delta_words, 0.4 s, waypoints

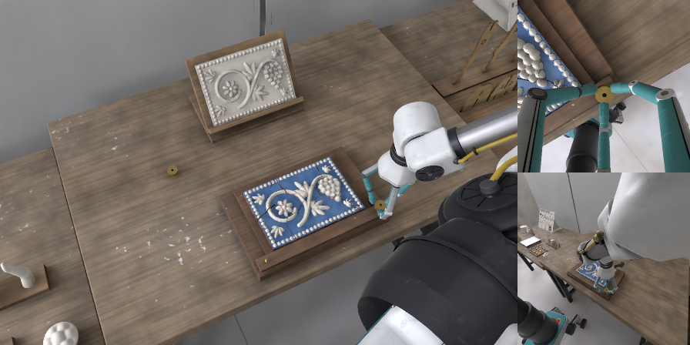R 292 929 514, 0 100 0, 78 0 -62, 22, tips 0 -17 199, 16 9 199, -14 9 199. Base. Camera 997, 0 84 55, 100 0 0

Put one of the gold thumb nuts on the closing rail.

R away 1 cw 28 close 15t501508498i486492496m510496496 B500500500
